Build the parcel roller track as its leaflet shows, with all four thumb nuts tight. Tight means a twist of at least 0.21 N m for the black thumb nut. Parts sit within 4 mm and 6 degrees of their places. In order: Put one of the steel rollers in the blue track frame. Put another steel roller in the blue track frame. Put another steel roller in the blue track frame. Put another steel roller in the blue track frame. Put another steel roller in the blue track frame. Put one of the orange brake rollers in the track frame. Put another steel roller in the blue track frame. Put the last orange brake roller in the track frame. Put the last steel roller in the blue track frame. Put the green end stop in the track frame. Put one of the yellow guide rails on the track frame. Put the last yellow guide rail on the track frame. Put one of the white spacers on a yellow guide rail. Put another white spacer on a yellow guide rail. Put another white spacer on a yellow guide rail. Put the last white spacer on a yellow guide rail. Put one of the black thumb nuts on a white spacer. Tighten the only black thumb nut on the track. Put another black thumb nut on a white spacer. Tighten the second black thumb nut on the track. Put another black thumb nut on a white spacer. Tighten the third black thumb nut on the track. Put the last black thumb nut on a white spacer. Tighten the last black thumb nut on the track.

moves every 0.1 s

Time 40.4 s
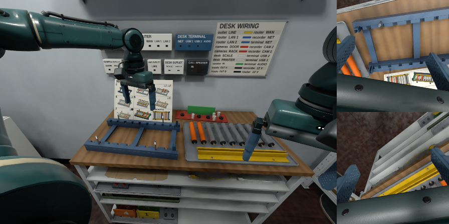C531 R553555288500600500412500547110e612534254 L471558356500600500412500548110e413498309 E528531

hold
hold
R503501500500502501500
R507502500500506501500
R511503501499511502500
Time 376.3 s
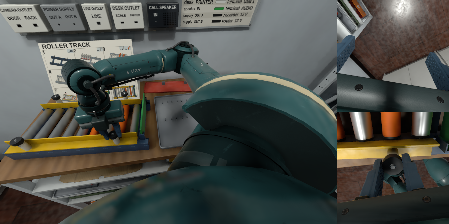C545 R453589311500600500597500524028e512543356 L368551216500600500443500418110e409492154 E444545

R500500500500511500500
R500500500500508500500
R500500500500507500500
R500500500500507500500
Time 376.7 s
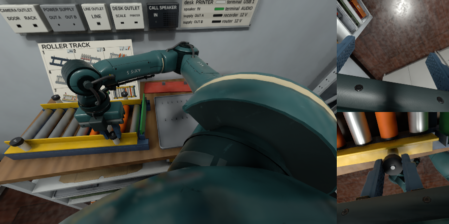C545 R453589311500600500599500512027e512543356 L368551216500600500443500418110e409492154 E444545

R500500500500509500500
R500500500500515500500
R500500500500519500500
R500500500500499500500
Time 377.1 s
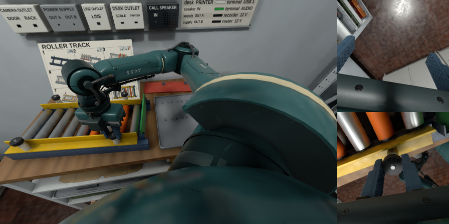C545 R453589310500600500600500494027e512543356 L368551216500600500443500418110e409492154 E444545

hold
hold
hold
hold
R500500500500503500500
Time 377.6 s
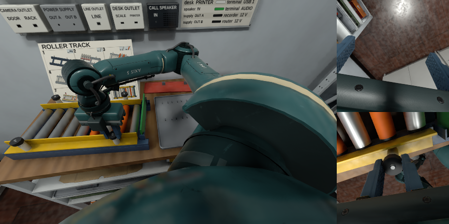C545 R453589310500600500600500501027e512543356 L368551216500600500443500418110e409492154 E444545

R500500500500507500500
R500500500500507500500
hold
hold
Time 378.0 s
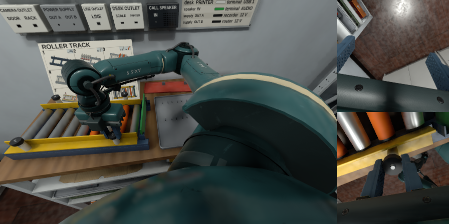C545 R453589310500600500600500495027e512543356 L368551216500600500443500418110e409492154 E444545

R500500500500501500515
R500500500500501500513
hold
hold
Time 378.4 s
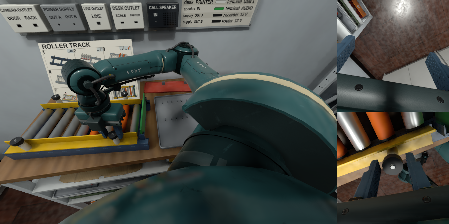C545 R453589310500600500600500494040e512544356 L368551216500600500443500418110e409492154 E444545

R500499500
R500492500
R501483501
R504473505
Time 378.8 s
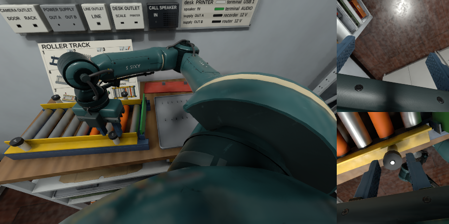C545 R454584311500600500600500494040e512542356 L368551216500600500443500418110e409492154 E444545

R511467511500500500530
R525475522
R539489532
R545495538
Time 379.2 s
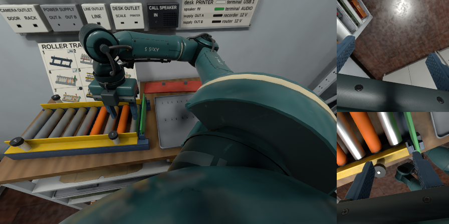C545 R467574322500600500600500494063e526538358 L368551216500600500443500418110e409492154 E444545

R546496539
R544497538
R544496538
R545496539
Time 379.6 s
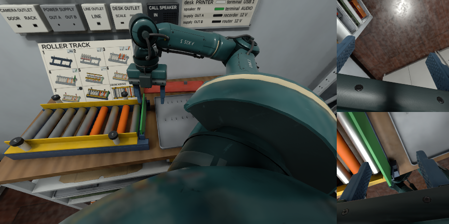C545 R486573339499600499600501494070e555538353 L368551216500600500443500418110e409492154 E444545

R544497537
R539497533
R533498529
R525499522
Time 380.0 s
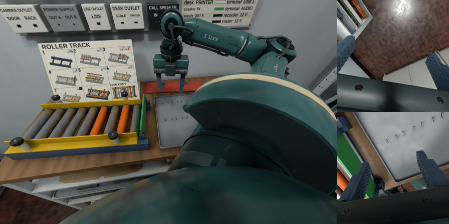C545 R503572353500600499600500494070e573536343 L368551216500600500443500418110e409492154 E444545

R516499514
R507499506
hold
R500500500
hold
E502500
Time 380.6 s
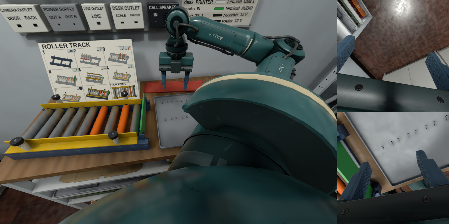C545 R506571355500600500600500494070e576536340 L368551216500600500443500418110e409492154 E444545

E519498
E548495
E581491
E604488
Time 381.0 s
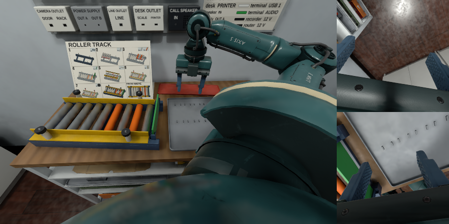C544 R526572352500600500597500478070e593536325 L368551238500600500430500428110e398492170 E454544

E610488
E595489
E563493
hold
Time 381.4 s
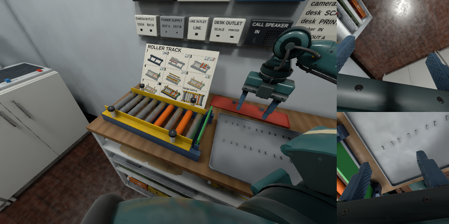C542 R574573330500600500580500440070e624537278 L383552291500600500407500463110e382493216 E478541

hold
hold
hold
hold
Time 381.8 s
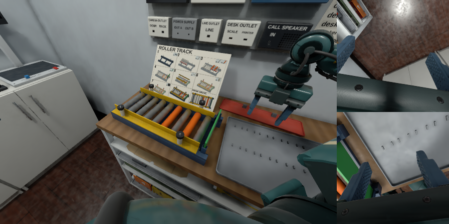C541 R578573326500600500577500436070e626537272 L385552295500600500406500467110e382493221 E481541

hold
hold
hold
hold
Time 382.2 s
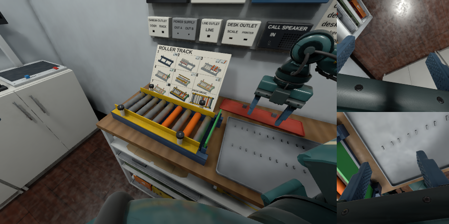C541 R578573326500600500577500436070e626537272 L385552296500600500406500467110e382493221 E481541

hold
hold
hold
hold
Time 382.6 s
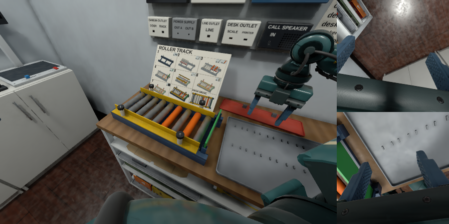C541 R578573326500600500577500436070e626537272 L385552296500600500406500467110e382493221 E481541

done
